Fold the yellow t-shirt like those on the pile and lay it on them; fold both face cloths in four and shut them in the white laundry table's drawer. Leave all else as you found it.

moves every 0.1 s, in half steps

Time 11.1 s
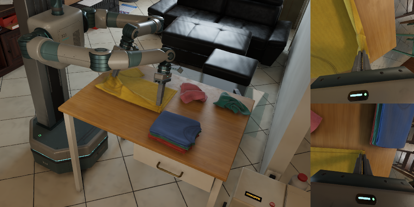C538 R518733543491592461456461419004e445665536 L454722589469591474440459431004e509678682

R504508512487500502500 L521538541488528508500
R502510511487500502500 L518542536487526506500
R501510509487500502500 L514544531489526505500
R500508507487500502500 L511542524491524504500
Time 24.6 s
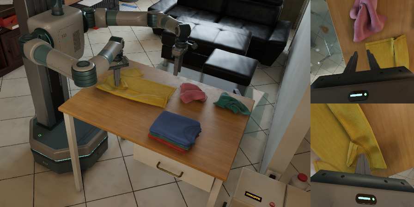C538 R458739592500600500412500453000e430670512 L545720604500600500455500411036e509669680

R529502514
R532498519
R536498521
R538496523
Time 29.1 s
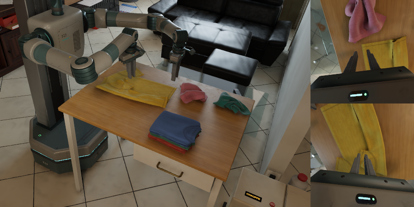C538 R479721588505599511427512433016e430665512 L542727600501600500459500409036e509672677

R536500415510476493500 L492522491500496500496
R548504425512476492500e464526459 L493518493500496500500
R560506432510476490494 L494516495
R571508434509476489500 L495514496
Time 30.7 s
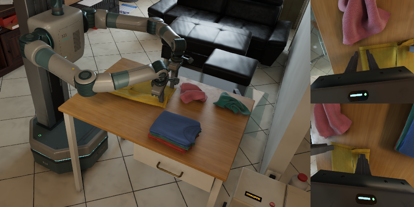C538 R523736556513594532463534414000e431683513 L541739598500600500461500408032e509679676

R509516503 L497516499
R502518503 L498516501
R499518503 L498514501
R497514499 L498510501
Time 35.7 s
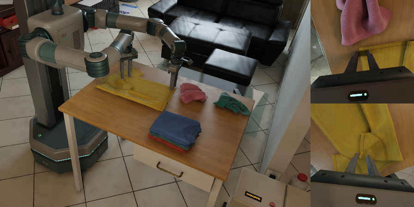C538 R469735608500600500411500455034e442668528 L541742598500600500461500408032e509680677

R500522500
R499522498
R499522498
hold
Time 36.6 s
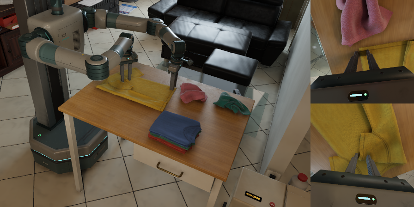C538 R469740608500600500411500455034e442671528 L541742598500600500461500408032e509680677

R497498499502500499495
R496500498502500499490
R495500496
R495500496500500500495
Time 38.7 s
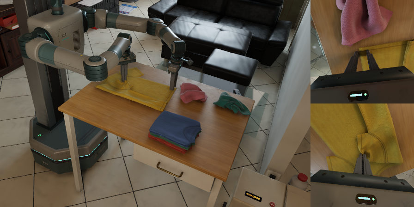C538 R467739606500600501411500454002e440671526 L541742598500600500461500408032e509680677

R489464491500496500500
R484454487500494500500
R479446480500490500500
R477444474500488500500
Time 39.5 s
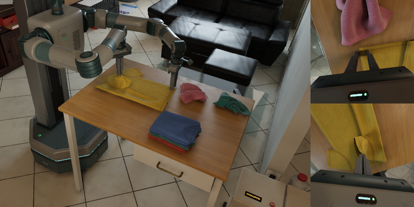C538 R460723598500600501418501443002e434662518 L541742598500600500461500408032e509680677

R461456454498480501500
R463462453500480500500
R461472451500480500500
R461478451500478500500
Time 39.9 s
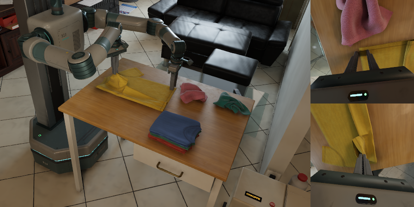C538 R454718591501600501424501434002e428659512 L541742598500600500461500408032e509680677

R460482450498478501500e455496453
R464482447498476501500e455496456
R466486448498478501500e454500454
R469488451501478502500
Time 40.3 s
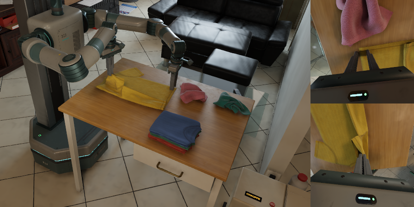C538 R449715582500600500433500426002e421658504 L541742598500600500461500408032e509681677

R470494457500482500500
R477496467500486500500
R482498478498490501500
hold
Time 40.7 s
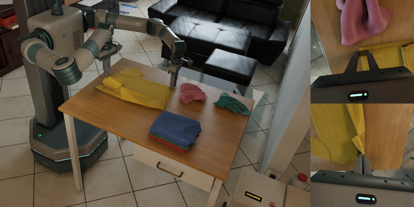C538 R445715577500600500439500421002e416659499 L541742598500600500461500408032e509681677

hold
R497500499
hold
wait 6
R499496498500496500500
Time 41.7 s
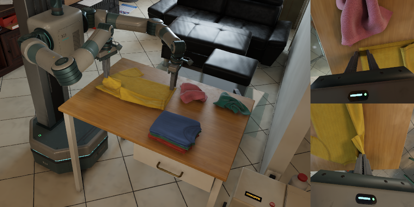C538 R445715577500600500440500420002e415659499 L541742598500600500461500408032e509681677

R495492493500494500500
R493484486500488500500
R487480477500484500500
R486478469500478500500
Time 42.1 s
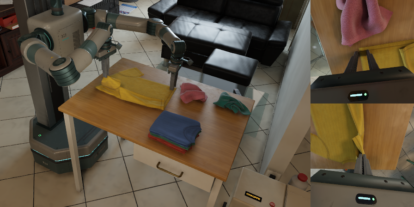C538 R444713574500600500445500417002e414659497 L541742598500600500461500408032e509681677

R483482461500474500500
R481486455500472500500
R478490454500470500500
R477496453500470500500
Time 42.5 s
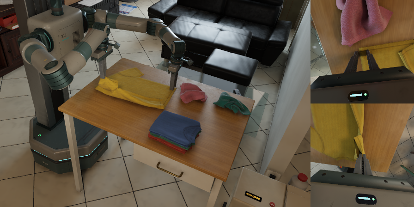C538 R441711567500600501458500409002e407660493 L541742598500600500461500408032e509681677

R477504453500470500500e453520467
R478512450498470501500e448520463
R476520448498470501500e447524466 Le497496495
R476528448498468501500e447532466
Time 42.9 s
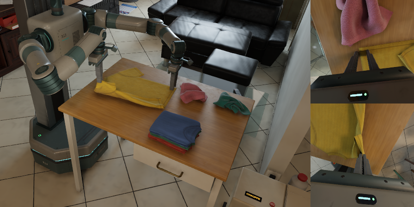C538 R438713559499600500474500403002e400663487 L541742598500600500461500408032e509681677

R478534450500468500500e450544469
R481540452499470498500e452546472
R484544455499470498500e449544472
R484548460499474498500
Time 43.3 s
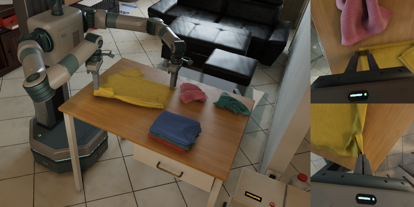C538 R435719551500600500491500400002e391669482 L541742598500600500461500408032e509680677

R484548463500476500500
R487540470500482500500
R491530480498486501500
hold
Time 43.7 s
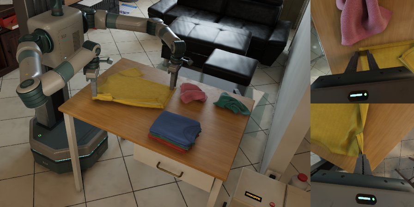C538 R433726547500600500501500400002e385675479 L541742598500600500461500408032e509680677

R498506497
hold
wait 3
R499496503
R499494503500502500500
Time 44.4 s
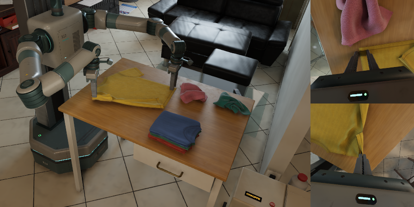C538 R433726546499600500501500400002e385675479 L541742598500600500461500408032e509680677

R499490506498506501500
R501484509498510501500
R502478513496512501500e524478510
R505472518494516502500e532462514
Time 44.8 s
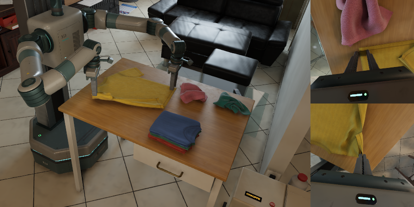C538 R433724548499600499496499400002e386674480 L541742598500600500461500408032e509680677

R507468524492518503500e537444518
R510466529493522505500e544442525
R513464537493524505500
R517466542493526505500
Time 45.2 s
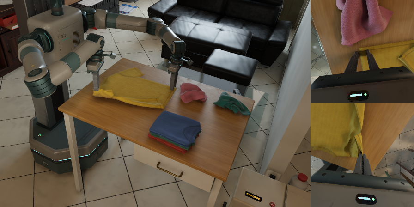C538 R435719552496600495484494401002e393665483 L541742598500600500461500408032e509680677

R518472551492526506500e564448541
R521476556491526504500e567440548
R525482561491526504500e570438556
R527488564491528504500
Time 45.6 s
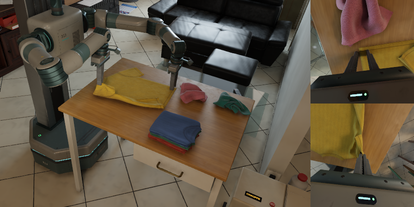C538 R439715561493599491471489405002e403656491 L541742598500600500461500408032e509680677

R528494566492528503500
R528498568492528503500
R530502572492528503500
R531506576491526504500
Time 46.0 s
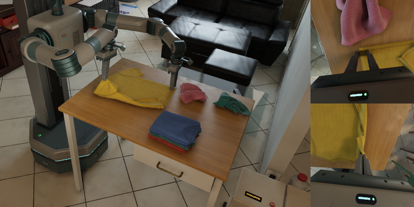C538 R443715571489599488457484411002e415651501 L541742598500600500461500408032e509680677

R532512578492526506500
R531518576491526504500e572496576
R528522573492528503500e564496575
R524526571492528503500
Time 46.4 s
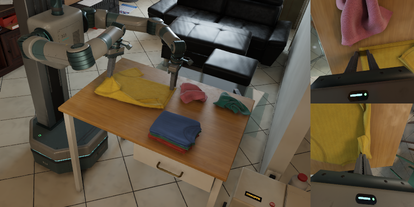C538 R449718583484597484445478420002e428650514 L541742598500600500461500408032e509680677

R523530565492528503500
R521538558492528503500
R520542554492526503500
R519544548492526503500
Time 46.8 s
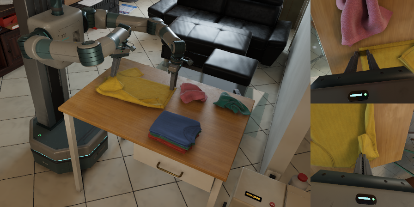C538 R452724593479596483434473430002e436651524 L541742598500600500461500408032e509680677

R518544544492526503500
R517544539492526503500
R514542531492524503500
R510538522495520503500
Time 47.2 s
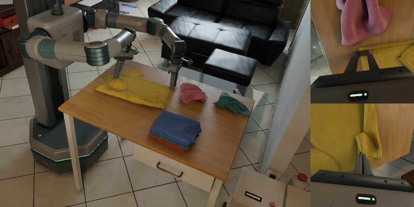C538 R455731599474595482426468441002e442655532 L541742598500600500461500408032e509680677

R506532515495516503500
R505524511497514502500
R503518508497510499500
R502514503497508499500
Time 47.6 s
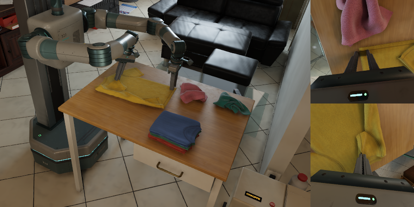C538 R456736601472594482422466447002e444658536 L541742598500600500461500408032e509680677

hold
hold
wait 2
L498494501
L498484501502498499500
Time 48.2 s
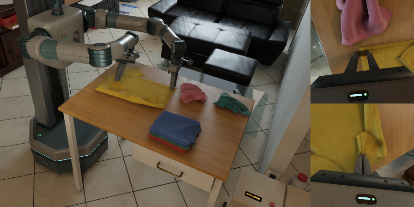C538 R456737601472594482421466449002e444659536 L541742598500600500461500408032e509679677

L494466499500496500500
L491450494500494500500
L486444487500488500500
L481450479500484500500
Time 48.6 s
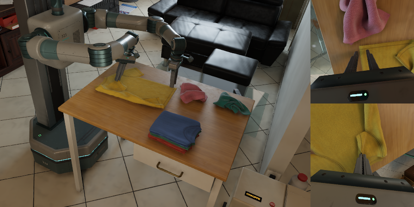C538 R457736601472594482421466449002e444659536 L540736597500600500464500407032e509676676

L468458464500478500500
L455466449500474500500
L443472435502470499500
L434478426502470499500
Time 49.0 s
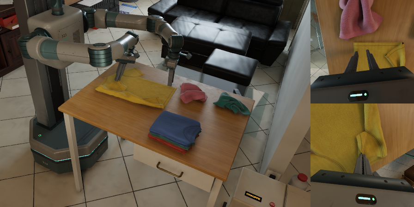C538 R457737601472594481421466449002e444659536 L534730590500600500477500403032e508673671

L434484426500468500500
L438490431500470500500
L444496437500470500500
L449502443500470500500
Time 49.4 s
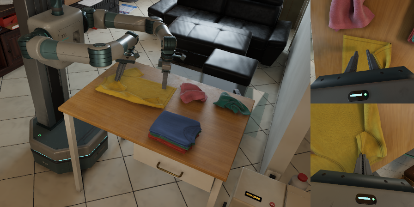C538 R457737601472594482421466449002e444659536 L525728579501600501494501400032e506672661

L451510446500470500500
L454516447498470501500
L460520452498472501500
L467520459500476500505
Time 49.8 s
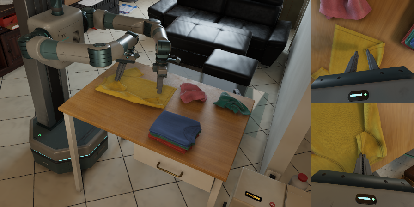C538 R456737601472594482421466449002e444659536 L518730570500600500510500401032e504673654

L478518472499482498500
L485512481499488498500
L490506490499492498497
hold
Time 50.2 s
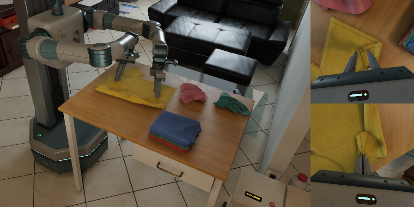C538 R456737601472594482421466449002e444659536 L515733567501600500519500402034e503675651

hold
hold
hold
hold
L498498501
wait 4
L498498501
hold
hold
hold
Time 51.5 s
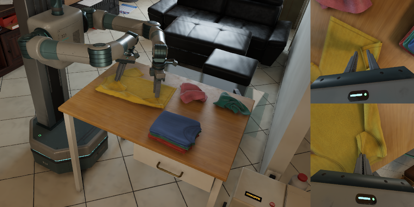C538 R456737601472594482421466449002e444659536 L515733566501600500520500402034e503675650

L498498501500498500500
L498502501500494500500
L499504503500492500500
L499508503500490500500
L499512503500490500500
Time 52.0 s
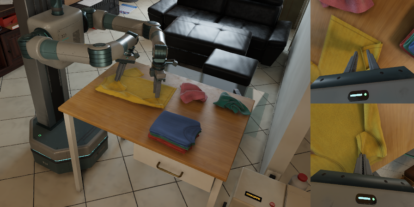C538 R456737601472594482421466449002e444659536 L515734567501600500523500403034e503675651

L498516504500488500500
L498518504500490500500
L498522504500492500500
L499522503
